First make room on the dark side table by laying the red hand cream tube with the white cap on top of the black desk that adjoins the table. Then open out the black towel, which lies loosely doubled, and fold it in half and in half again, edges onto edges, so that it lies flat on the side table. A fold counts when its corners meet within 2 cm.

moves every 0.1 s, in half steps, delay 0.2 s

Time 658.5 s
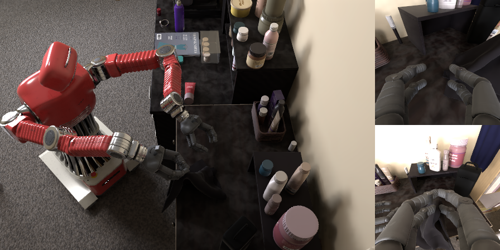C556 R493755374588544484482500402000t518496646i518506647m482507646r482491645e373765413 L517796423565553445436499423045t519531647i518469647m482469647r482531646e472778537

L463530478501488502500
L476526478501492502500
L488526479
L494524478
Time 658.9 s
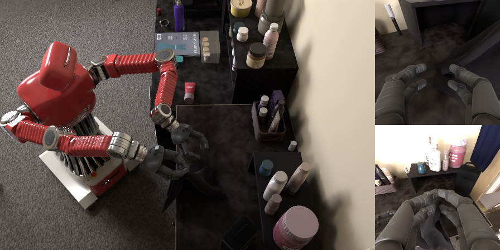C556 R492755374589544484482500402000t518496646i518506647m482508646r482491645e372765413 L509803418570554452444500417045t519531647i518469647m482469647r482531646e471777529

L494522478
L492526479
L496524482
L498512490
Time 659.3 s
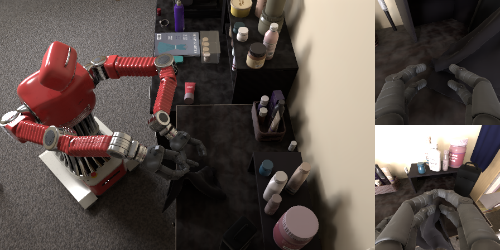C556 R493755374589544484482500402000t518496646i518506647m482508646r482491645e372765413 L507809413570554453444499417045t519531647i518469647m482469647r482531646e471779523

hold
hold
hold
hold
hold
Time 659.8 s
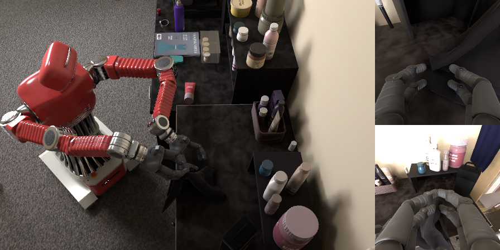C556 R493755374588544484482500402000t518496646i518506647m482508646r482491645e372765413 L507812411570554453444500417045t519531647i518469647m482469647r482531646e470781521

hold
L502506495
L506514488
L503514492
L499506498
L498502501
L498504501
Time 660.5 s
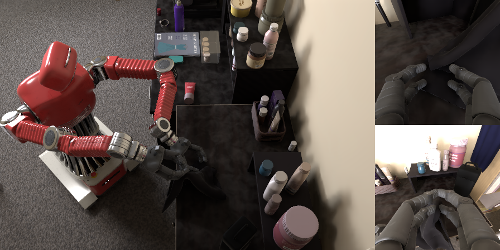C556 R493755374588544484482500402000t518496646i518506647m482508646r482491645e372765413 L508815409570554453444499417045t519531647i518469647m482469647r482531646e470783519

hold
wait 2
L499500503t500497500i500503500m500502500r500498500
L500502504t500496499i500506498m500505499r500495499
L502502504t500488497i500517495m500516496r500484496
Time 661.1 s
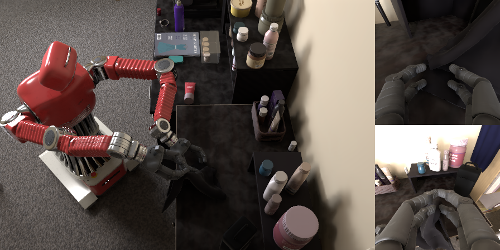C556 R492755374589544484482500402000t518496646i518506647m482508646r482491645e372765413 L508816409570554453444499417045t519531647i518469647m482469646r482530646e470783519

L503502505t500498500i500502500m500502500r500498500
Lt500497501i500502501m500502501r500498501
L500500504t500499501i500499502m500501502r500499502
L503500505t500496501i500503501
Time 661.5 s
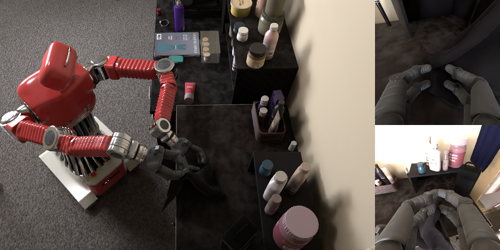C556 R492755374588544484482500402000t518496646i518506647m482508646r482491645e372765413 L508816410570554453444499417028t519523645i518479645m482478645r482522645e471783520

Lt500495500i500504501m500503501r500497501
L503502505t500496500i500504500m500504500r500496500
L503502505t500495500i500505500m500504500r500495500
L503502507t500495500i500505500m500504500r500495500
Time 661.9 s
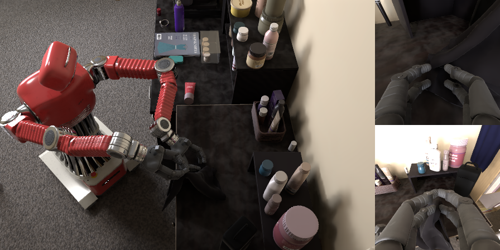C556 R492755375589544484482500402000t518496646i518506647m482508646r482491645e372765413 L508816410570554453444499417024t519520647i518480647m482479646r482522647e471783520

Lt500495500i500505500m500504500r500495500
L503502505t500495500i500505500m500504500r500494500
L503502505t500495500i500505500m500504500r500494500
L503502505t500495500i500505500m500504500r500494499
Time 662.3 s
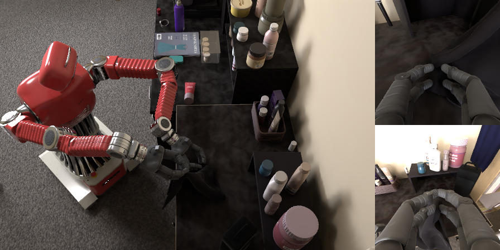C556 R492755375589544484482500402000t518496646i518506647m482508646r482491645e372765413 L509816411570554453444499417012t519514647i518486647m482483646r482519647e471783521

L503502505t500495500i500505500m500504500r500493499
Lt500495500i500505500m500504500r500493499
Lt500495500i500505500m500504500
Lt500495500i500506500m500505500r500494500
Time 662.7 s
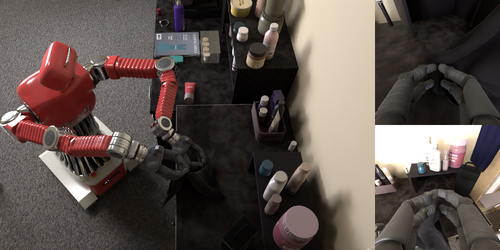C556 R492755375589544484482500402000t518496646i518506647m482508646r482491645e372765413 L509816412570554453444499417001t519508647i518491647m482487646r482514647e471783522

Lt500494500i500506500m500505500r500494500
Li500508499m500506500r500494500
Lm500507499r500495499
Lm500508499r500497499
Lt500489495i500515493m500512495r500487495
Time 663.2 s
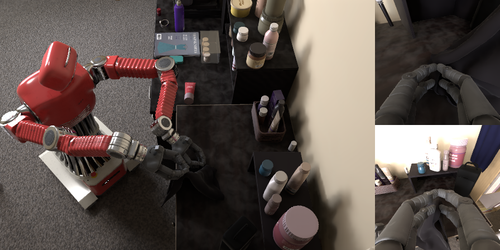C556 R492754375589544484482500402000t518496646i518506647m482508646r482491645e372765413 L509815412570554453444499417000t519505648i518492649m482489648r482511648e471783522

Lt500481490i500527485m500523488r500475488
Lt500473484i500537475m500534478r500464478
Lt500472482i500540472m500536476r500462476
Lm500536476r500463476
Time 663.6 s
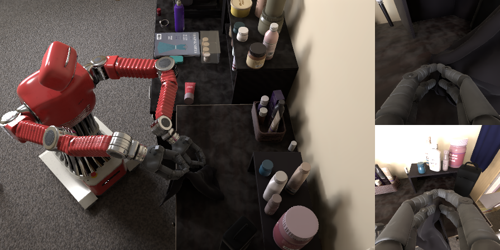C556 R492755375589544484482500402000t518496646i518506647m482508646r482491645e372765413 L509815412570554453444499417000t519504648i518494649m482491648r482510648e471783522

Li500540472
hold
hold
hold
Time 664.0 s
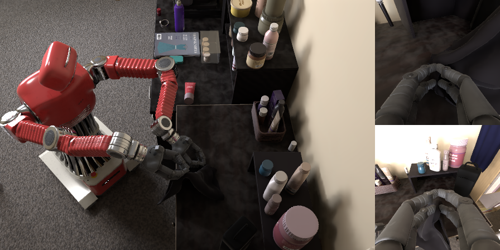C556 R492755375589544484482500402000t518496646i518506647m482508646r482491645e372765413 L510815412570554453444499417000t519503648i518494649m482491647r482509647e471783522

hold
hold
hold
hold
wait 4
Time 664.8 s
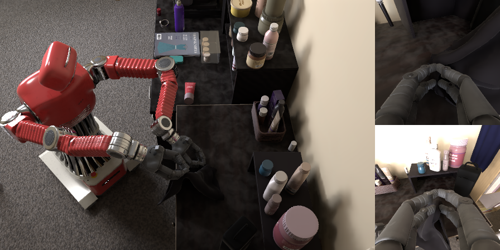C556 R492755375589544484482500402000t518496646i518506647m482508646r482491645e372765413 L510815412570554453444499417000t519503648i518494649m482491647r482509647e471783522

hold
hold
hold
hold
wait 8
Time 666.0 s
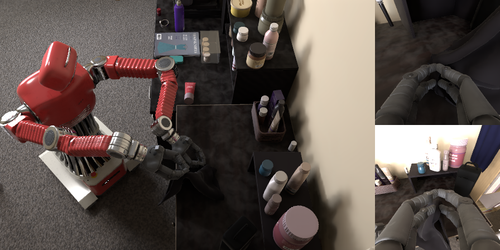C556 R492755375589544484482500402000t518496646i518506647m482508646r482491645e372765413 L510815412570554453444499417000t519503648i518494649m482491647r482509647e471783522

hold
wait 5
R497492508 L501492506
R492490517 L505482511
R490490520 L508474512e499484512
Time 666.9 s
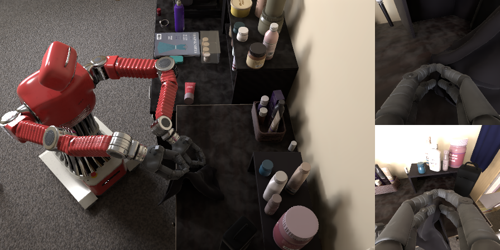C556 R492755375589544484482500402000t518496646i518506647m482508646r482491645e372765413 L510815412570554453444499417000t519503648i518494649m482491647r482509647e471783522

R491490522 L508468512
R491490528500498500500 L515468517500502500500
R494490534 L526472523500504500500
R495488536500498500500 L529472524500506500500
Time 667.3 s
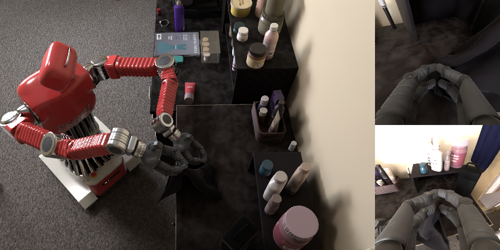C556 R491753378589544483482500402000t518496646i518506647m482508646r482491645e370768407 L511811414570554453444499417000t519503648i518494649m482491647r482509647e471781524

R492486539 L529470524499506498500
R491484537500498500500 L529470524500506500500
R492486535500496500500 L531472523500506500500
R493486537 L531472523500506500500
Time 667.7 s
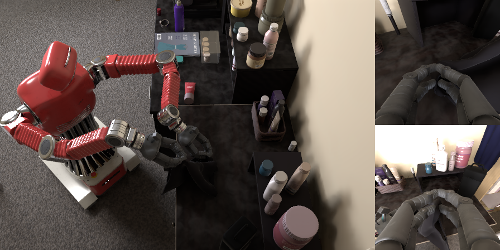C556 R490751386589544485483500401000t518496646i518506647m482507646r482491645e369769404 L517805419568554450441499419000t519503648i518494649m482491647r482509647e472780530

R493486537500498500500 L531474523500506500500
R496488537500498500500 L532480520500506500500
R497490537500498500500 L537486518500506500500
R499492536500498500500 L538490515
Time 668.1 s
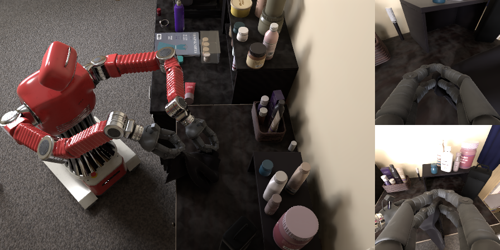C556 R489749394589544486485500401000t518496646i518506647m482507646r482491645e368768404 L524800424565554447437500422000t519503648i518494649m482491647r482509647e472779535

R500492538500498500500 L538490515499504498500
R500492538500498500500 L536490516499504498500
R499492540500498500500 L537490518500504500500
R496492539500498500500 L536490516500506500500
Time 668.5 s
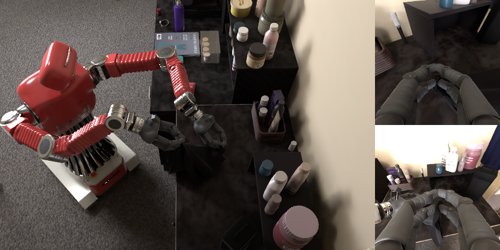C556 R489748402589544488486500401000t518496646i518506647m482507646r482491645e369768405 L533798427563554445435500424000t519503648i518494649m482491647r482509647e472780537

R498492538500498500500 L539488517
R500492538500498500500 L537488518500504500500
R499492536500498500500 L532490516500504500500
R499494521500498500500 L520494510
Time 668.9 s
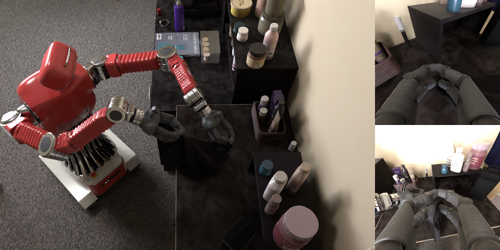C556 R489747410589544489488500401000t518496646i518506647m482507646r482491645e369767406 L541797431562554443432500426000t519503648i518494649m482491647r482509647e473781538

R499496507
L498496501
hold
hold
